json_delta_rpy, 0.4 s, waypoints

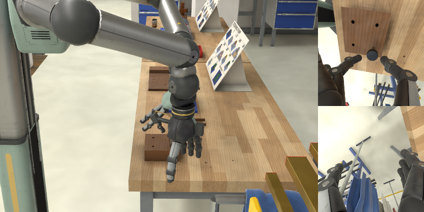R 477 -415 190, 1 3 -100, 43 90 3, 122, tips 0 -71 144, 23 69 147, 0 69 147, -23 69 147. L 457 -70 116, -10 0 -99, 99 5 -10, 40, tips 0 30 145, 23 -103 129, 0 -28 146, -23 -96 135. Base. Camera 415 -1407 806, 0 91 -41, 100 1 1

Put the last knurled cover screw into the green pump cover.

{"right": {"position": {"x": 0.2, "y": 1.1, "z": 0.4}, "rotation": {"roll": -0.1, "pitch": 0.0, "yaw": 0.0}, "thumb": {"thumb_x": 0.0, "thumb_y": 0.2, "thumb_z": 0.1}, "index": {"index_x": 0.0, "index_y": 0.8, "index_z": 0.4}, "middle": {"middle_x": 0.0, "middle_y": -0.1, "middle_z": 0.0}, "ring": {"ring_x": 0.0, "ring_y": -0.1, "ring_z": 0.1}}, "left": {"position": {"x": 1.2, "y": 0.4, "z": -15.9}, "rotation": {"roll": -0.3, "pitch": -0.2, "yaw": 0.0}, "thumb": {"thumb_x": 0.0, "thumb_y": 0.8, "thumb_z": -0.2}, "index": {"index_x": 0.0, "index_y": 0.1, "index_z": 0.1}, "middle": {"middle_x": 0.0, "middle_y": -0.1, "middle_z": -0.1}, "ring": {"ring_x": 0.0, "ring_y": -4.0, "ring_z": -3.6}}, "base": {"forward": -0.1, "left": -0.1, "turn_left": 0.0}}
